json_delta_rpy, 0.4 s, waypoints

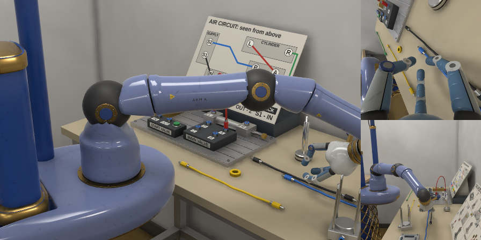R 559 -139 59, -21 76 -61, 15 -59 -79, 24, tips 0 -20 147, 17 10 146, -17 10 146. Base. Camera -334 -1049 731, 44 80 -40, 87 -48 0

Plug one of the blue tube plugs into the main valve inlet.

{"arm": {"position": {"x": -8.1, "y": 55.6, "z": -28.4}, "rotation": {"roll": 1.0, "pitch": 0.1, "yaw": 1.7}, "grip": 0.16, "thumb": {"thumb_x": 0.0, "thumb_y": 0.6, "thumb_z": -0.5}, "index": {"index_x": -0.9, "index_y": -0.4, "index_z": -0.5}, "middle": {"middle_x": 0.7, "middle_y": -0.3, "middle_z": -0.3}}}
